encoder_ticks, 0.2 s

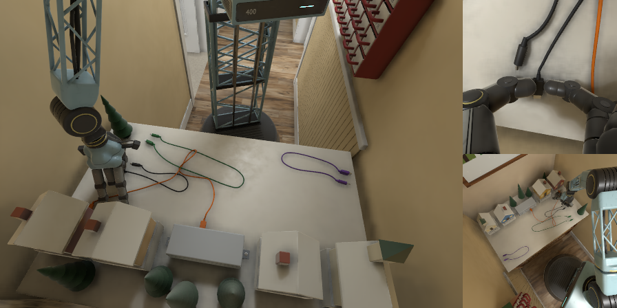R joints 51 62 -3 89 7 28 -51, 494 -582 12, 2 0 -100, 99 -13 2, 10, tips 0 -17 157, 30 125 157, 0 16 160, -30 123 159. Torso joints 658. Base. Camera 923 -321 676, -52 15 -84, 24 97 2
2633,2759,2015,3056,2124,2371,1463,10,0,-17,157,30,125,157,0,16,160,-30,123,159,658,0,0,2048

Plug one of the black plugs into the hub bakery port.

2637,2758,2017,3060,2124,2369,1461,15,0,-22,162,30,125,156,0,15,160,-30,125,157,657,0,0,2048
